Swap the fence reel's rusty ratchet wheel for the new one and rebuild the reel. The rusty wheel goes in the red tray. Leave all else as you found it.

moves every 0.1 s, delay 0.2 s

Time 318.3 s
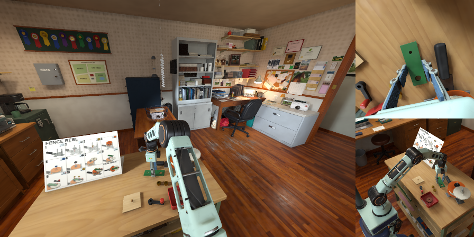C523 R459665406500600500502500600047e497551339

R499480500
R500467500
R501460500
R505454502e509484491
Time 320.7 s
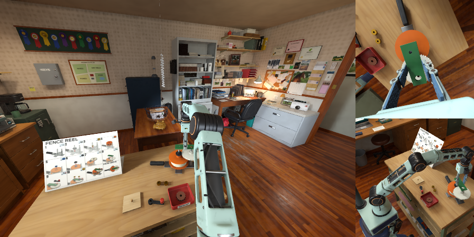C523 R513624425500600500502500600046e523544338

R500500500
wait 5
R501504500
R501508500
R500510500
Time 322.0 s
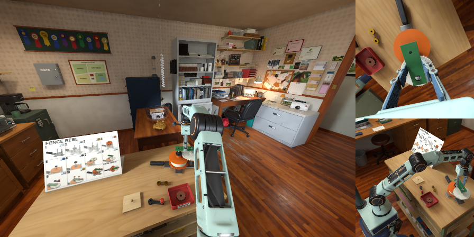C523 R513628425500600500502500600046e523545339

hold
hold
hold
R500501500
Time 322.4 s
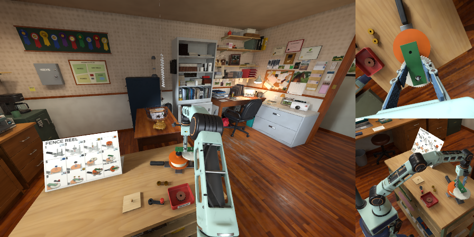C523 R513629425500600500502500600046e523545339

R500502500
R501502499
R501502499
R500502500
R500503500
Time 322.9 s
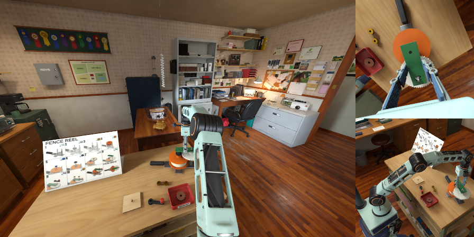C523 R513630425500600500502500600046e523545339

hold
R500502500
hold
hold
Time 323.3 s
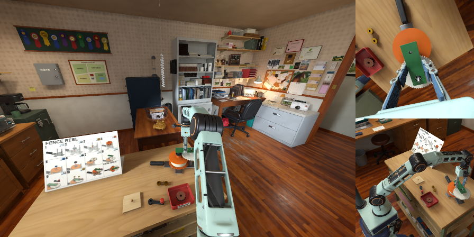C523 R513631425500600500502500600046e523545339

hold
R500501500
R500502500
R500503500
R500504500
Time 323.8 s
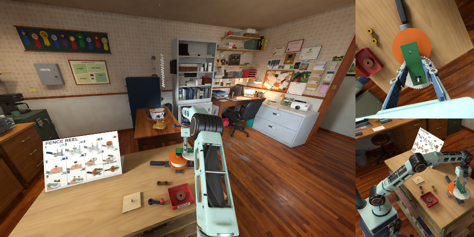C523 R513631425500600500502500600046e523545339

hold
R500505500
R500506500
R500507500
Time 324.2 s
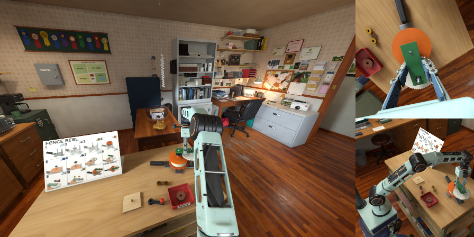C523 R513632425501600500502500600047e523545339

R500508500
R500509500
R500510500
R501510500
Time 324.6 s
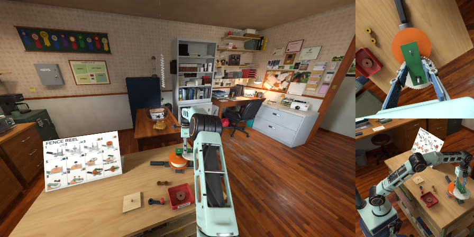C523 R513632426502600501502499600047e522545340

hold
hold
hold
R501506500
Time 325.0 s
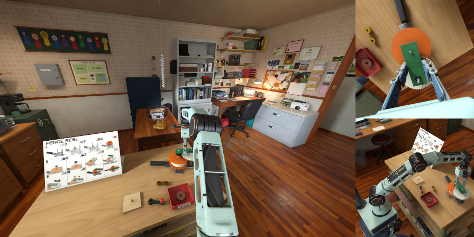C523 R513632426502600501502499600047e522545340

R502503500
hold
R501503501
hold
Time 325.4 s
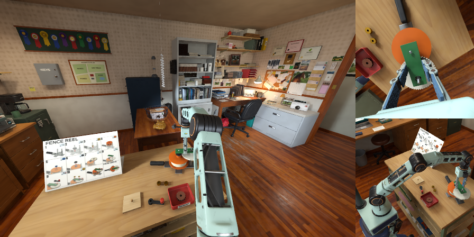C523 R513632425501600500502500600046e523545339

hold
R500503500
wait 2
R500503499
hold
R501503499
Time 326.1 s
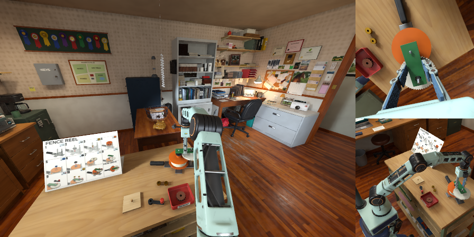C523 R513632425501600500502500600046e523545339

hold
R502503499
R502503500
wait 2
R501503501
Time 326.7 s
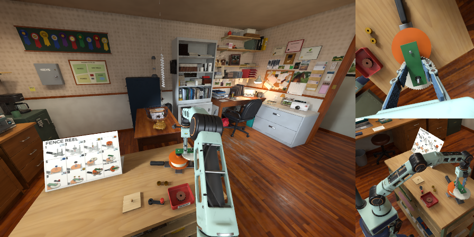C523 R513632425500600500502500600046e523545339

hold
hold
R500503500
R500504500
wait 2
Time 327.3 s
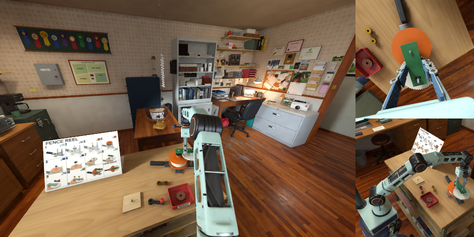C523 R513632426501600500502500600046e523546340

hold
R500503499
R500502499
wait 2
R499502499
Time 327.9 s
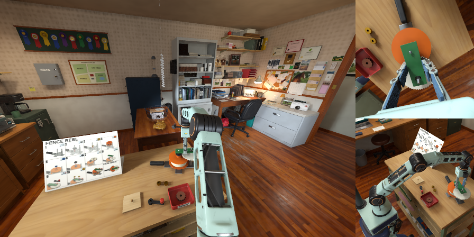C523 R513632425501600501502499600046e523545339

R499503500
hold
hold
hold
hold
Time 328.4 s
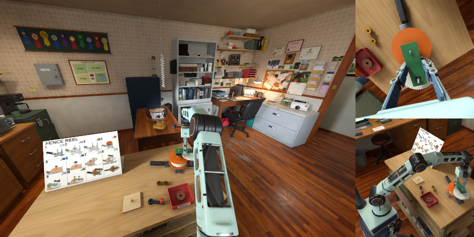C523 R513632425501600500502500600046e522546340

R499502500
hold
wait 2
R499503499
hold
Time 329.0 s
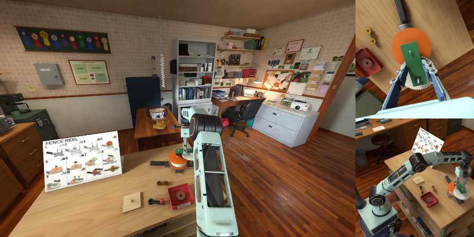C523 R513632425501600500502500600046e522546340

R500501501
R501499501
hold
R502500500
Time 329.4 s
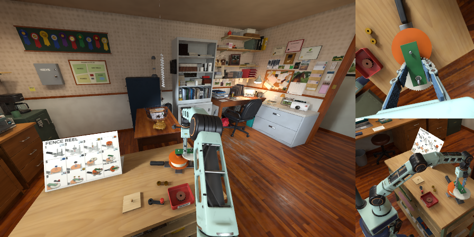C523 R513633425500600500502500600046e523546340

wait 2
R501500500
hold
R501501499
hold
R500500500
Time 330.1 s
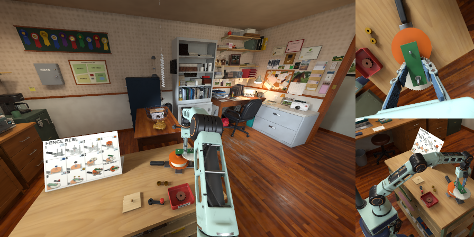C523 R513633425500600500502500600046e523546340

hold
hold
R500501500
R500502500
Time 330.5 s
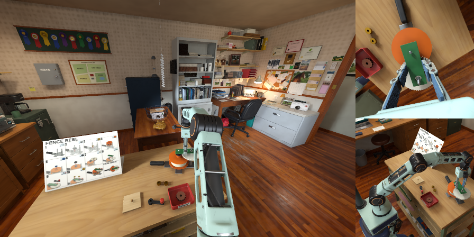C523 R513633425500600500502500600046e523546339

R500503500
R500504500
R500505500
R500506500
hold
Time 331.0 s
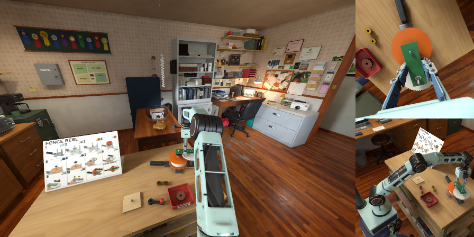C523 R513633425499600500502500600046e523546340

R500506500
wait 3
R500505501
R500503501499500498515
R500502501499500498506
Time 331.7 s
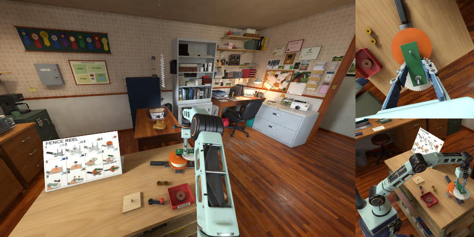C523 R513633426499600501502499600046e523546340

R500501500500500499500
R500497499
R500496500
hold
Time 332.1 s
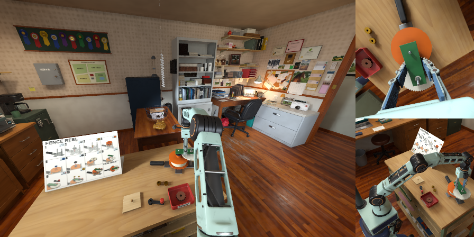C523 R513634425500600500502500600053e523546340

hold
hold
R500489500
R499477499500500500495
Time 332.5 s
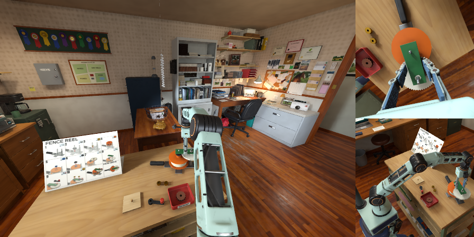C523 R513633425500600500502500600053e523546340

R490470489
R480472477500500500493
R473483468500501500500
R472496465e494473474
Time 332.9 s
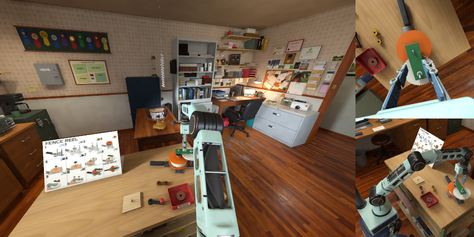C523 R510623422500600500502500600046e522542337

R471505463499502500500e494477475
R470507461e492479475
R469508461499502500500e491482477
R470509462499502500497
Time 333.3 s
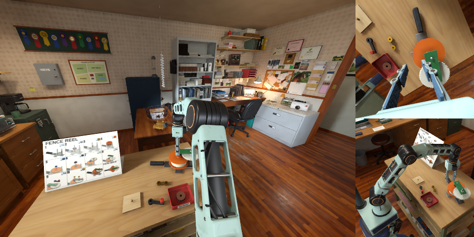C523 R498622407500600500504500600046e519530325

R469510462
R468510461500501500496
R469512460500502500500
R471515461
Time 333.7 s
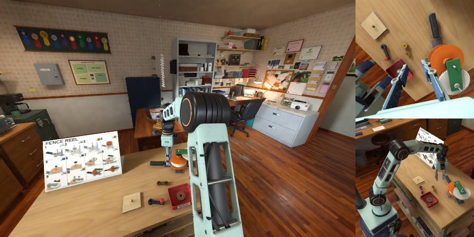C523 R485626390500600500506500600041e515523315

R474516463499502501500
R476518465
R477522464
R478528464499500500503
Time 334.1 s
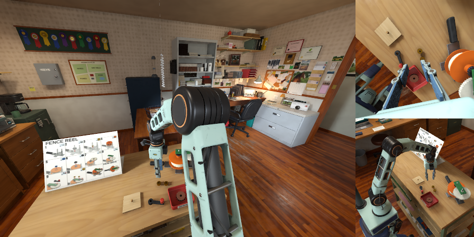C523 R473633373500600500509500600041e510519307

R482534470500500500503
R486539477500500500503e490508512
R491537486500500500503
R496531494500500501503
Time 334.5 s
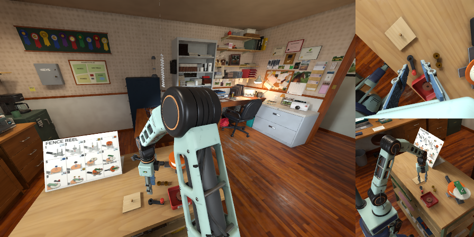C523 R464646360500600500509499600041e506519306

R499524498499500501495
R500517499
R501509500500500500500
hold
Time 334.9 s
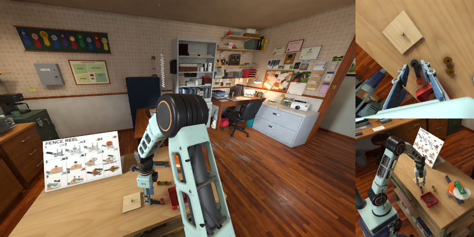C523 R462659357500600499510501600040e501524313

hold
hold
R500504500
R500509499
R500512499
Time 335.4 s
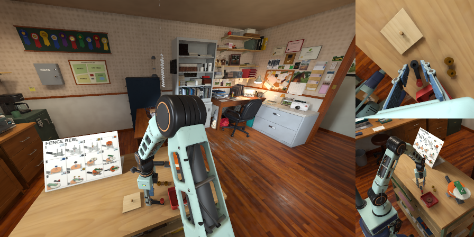C523 R463660357500600500510500600040e501524313

R500511499
R500507499
hold
hold
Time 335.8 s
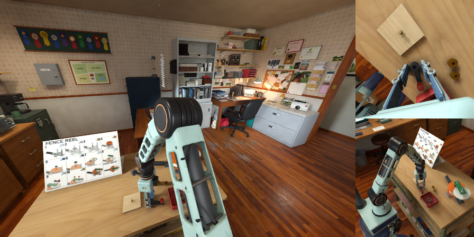C523 R463665356500600499510501600040e499526316

R500500500500500500474
hold
hold
hold
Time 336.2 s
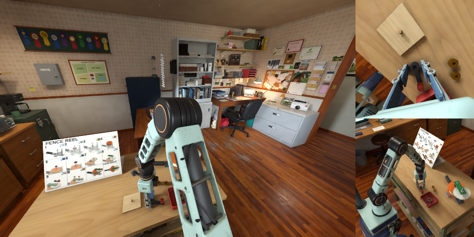C523 R463665356500600500510500600036e499526316

hold
hold
hold
hold
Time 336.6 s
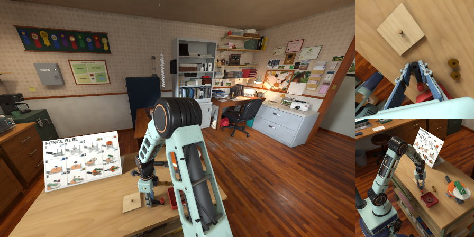C523 R463665356500600500510500600027e499526316

R501489500
R501477500
R501466499
R502460502500499500500
R507458509500498500500
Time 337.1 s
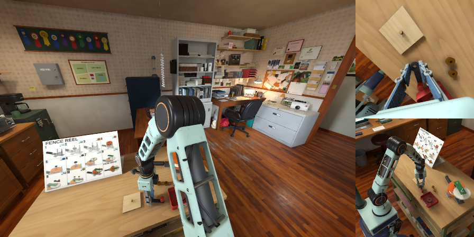C523 R463660356500600500510500600027e501524313

R513459517499497500500
R519463526499497500500e516495496
R524466533500497499500e515498501
R527473534500498499500
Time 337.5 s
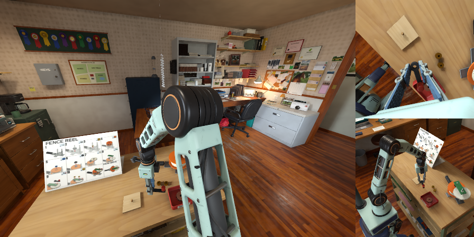C523 R466642360499600500507500600027e507518304

R527478533500498500500
R527483532
R528485531
R530486532
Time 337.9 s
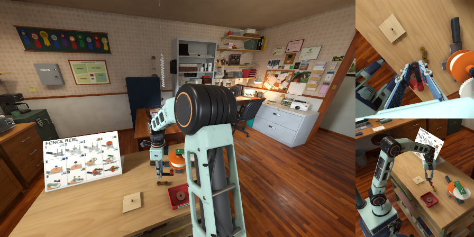C523 R477630374500600500503500600027e513518305

R531487533
R532489535
R533489536
R534490536
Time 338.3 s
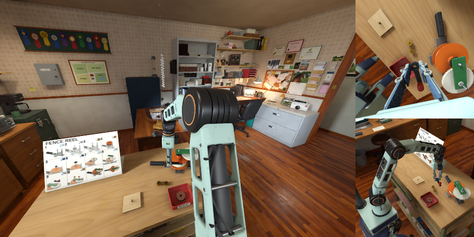C523 R489623388499600500503500600027e516520311

R534493535
R534497535e513519524
R534499536e514522526
R535500539e513527530
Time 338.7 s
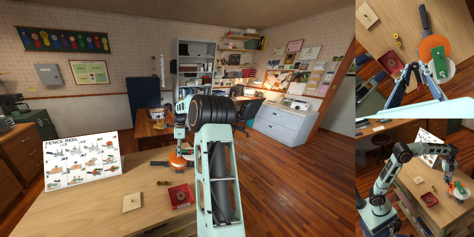C523 R506619405499600499503501600027e522528323

R535501540
R528505531
R519508519
R509510509
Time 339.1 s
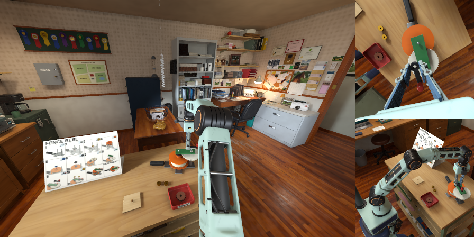C523 R519619420499600499503501600027e526538333

R504512504
R502508501
hold
R500500500
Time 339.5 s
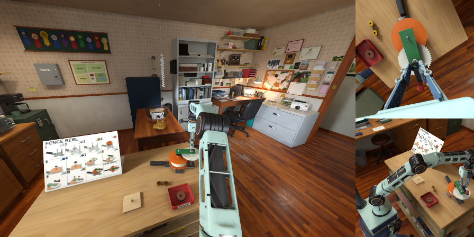C523 R524623425500600500503500600027e527544338

hold
hold
hold
R500502500
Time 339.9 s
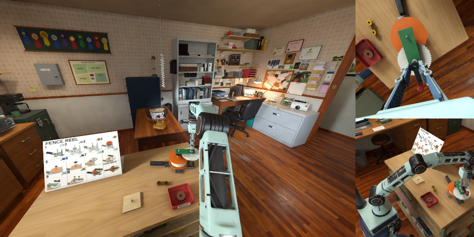C523 R525624425500600500503500600027e528544338

R499504500
R500505500
R500505500
R500506500
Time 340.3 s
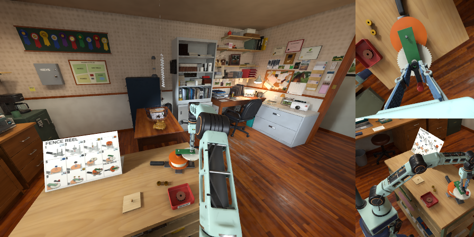C523 R524625425500600500503500600027e528544338

R500506500
R500505500
R500504500
hold
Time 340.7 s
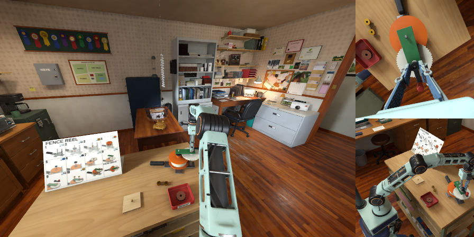C523 R525628425500600500503500600027e528545338

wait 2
R499500500
hold
R499501499
hold
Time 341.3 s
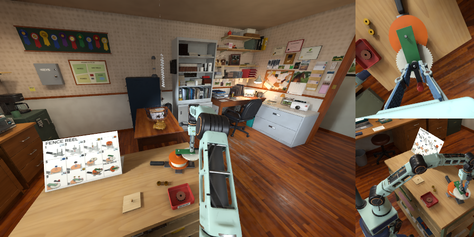C523 R524628425500600500503500600027e528545338

R500501500
R500501500
R500502500
R500502500
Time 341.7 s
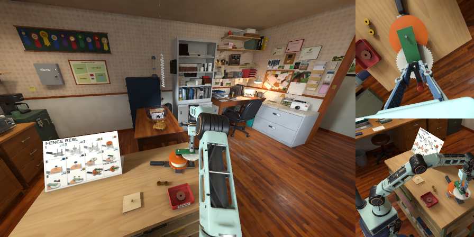C523 R524629425500600500503500600027e528545338

hold
hold
hold
R500500500
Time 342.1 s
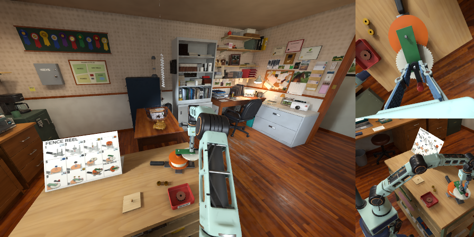C523 R524630425500600500503500600027e528545338

R500501500
R500502500
hold
R500501500
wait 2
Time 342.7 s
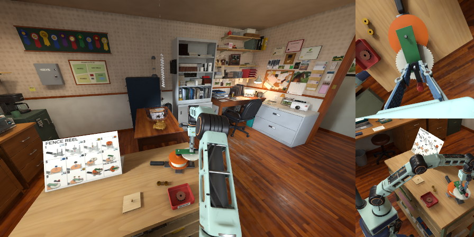C523 R524630425500600500503500600027e528545339

hold
R500501500
R500502500
R500503500
R500503501
R500503500
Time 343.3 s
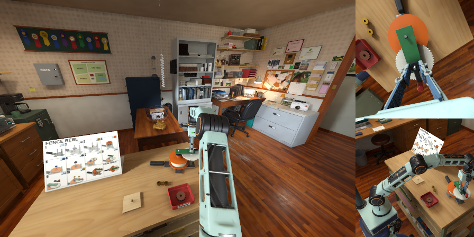C523 R524631425500600500503500600027e528545339

R500502500
R500502500
R500502500
R500503500
hold
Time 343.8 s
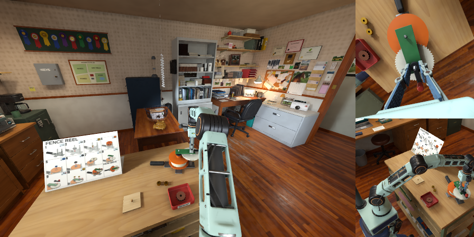C523 R524632425500600500503500600027e528545339

hold
R500502500
R500501500500500500514
R500501500500500500512
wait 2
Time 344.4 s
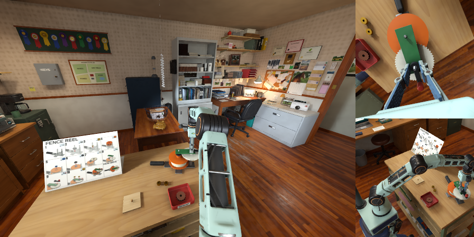C523 R524632425500600500503500600033e528545339

hold
hold
R500492500500496500500
R500485500500491500500
R500480500500486500500
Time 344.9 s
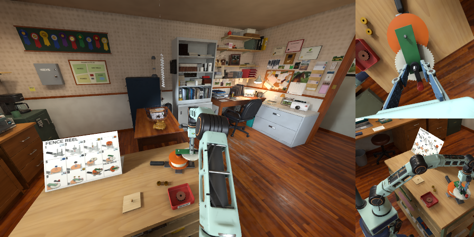C523 R524632425500600500502500600039e528545339

R500481499500483500500
R498484497500482500500
R496489495500481500500
R492492493499481500500
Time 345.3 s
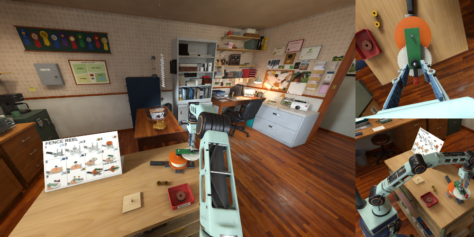C523 R524624425500600500481500598039e528544338

R490493491499481500500
R488495490500481500500
R488496489500482500500e502490491
R488498489500482500500e503492492
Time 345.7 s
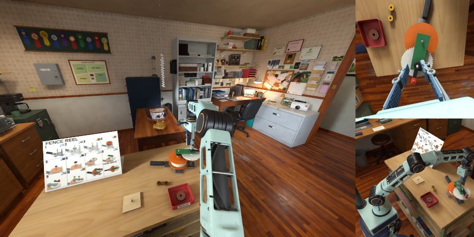C523 R521620421500600500453500589039e528541335

R488499490500482500500e502492492
R488500488500481500500
R487501487500481500500
R487503486499481500500
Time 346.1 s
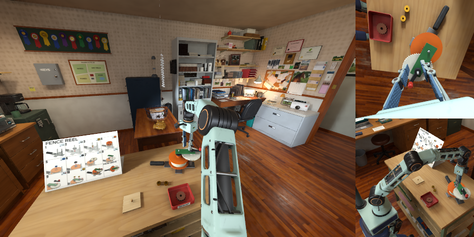C523 R515620417500600500431500572039e529537331

R486504486499481500500
R486505486500482500500
R485506485500482500500
R485506485500481500500
